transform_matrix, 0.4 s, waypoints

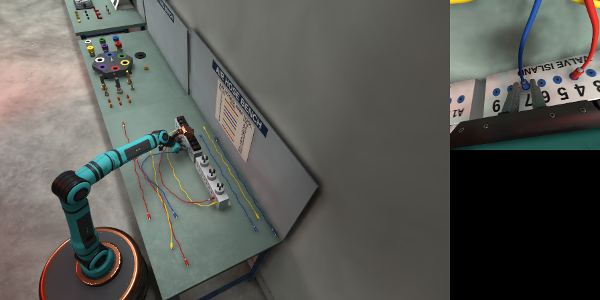R 803 164 60, 66 -13 -74, 20 98 0, 21. Base. Camera 204 -811 1450, 45 45 -77, 78 -62 9
matrix: -0.728 0.197 0.656 0.803 0.148 0.980 -0.130 0.164 -0.669 0.002 -0.743 0.060; gripper: 0.021
base: 0.000 0.000 0.000

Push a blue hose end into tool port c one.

matrix: -0.690 0.371 0.621 0.737 0.276 0.929 -0.248 0.123 -0.669 0.000 -0.743 0.101; gripper: 0.025
